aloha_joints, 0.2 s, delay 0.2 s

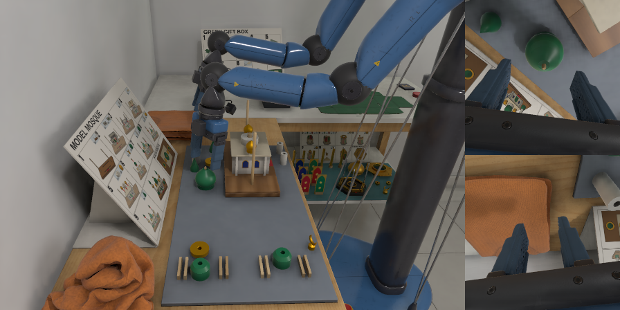R joints -1 18 82 3 -81 -9, 624 -196 128, 33 6 -94, -17 98 0, 40. L joints -15 23 71 -8 -89 55, 589 112 97, 13 11 -99, -65 76 0, 76. Torso joints 785. Base. Camera 556 904 574, -4 -86 -51, -100 4 2
[-0.262, 0.407, 1.238, -0.142, -1.547, 0.960, 0.81, -0.014, 0.323, 1.429, 0.056, -1.409, -0.159, 0.42, 0.785, 0.000, 0.000, 0.000]

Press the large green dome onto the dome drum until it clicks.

[-0.259, 0.408, 1.224, -0.143, -1.531, 0.959, 0.81, -0.014, 0.323, 1.429, 0.056, -1.409, -0.159, 0.42, 0.785, 0.000, 0.000, 0.000]
